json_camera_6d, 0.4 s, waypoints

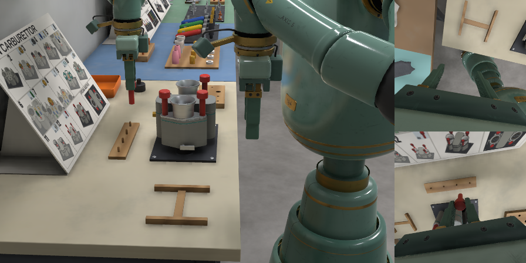R -159 -117 1239, 0 91 40, -3 -40 91, 23. L 91 -16 869, 1 92 40, 6 -40 91, 72. Base. Camera 529, -1 -92 -40
{"right": {"position": [-0.159, -0.117, 1.239], "rotation": [-0.999, 0.017, -0.030, -0.034, -0.404, 0.914], "gripper": 0.023}, "left": {"position": [0.091, -0.016, 0.869], "rotation": [-0.998, -0.017, 0.058, 0.060, -0.401, 0.914], "gripper": 0.072}, "base": [0.000, 0.000, 0.000]}

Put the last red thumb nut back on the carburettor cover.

{"right": {"position": [-0.117, -0.156, 1.236], "rotation": [-0.865, 0.207, -0.458, -0.502, -0.342, 0.794], "gripper": 0.018}, "left": {"position": [0.091, -0.016, 0.869], "rotation": [-0.998, -0.017, 0.058, 0.060, -0.400, 0.914], "gripper": 0.072}, "base": [0.000, 0.000, 0.000]}
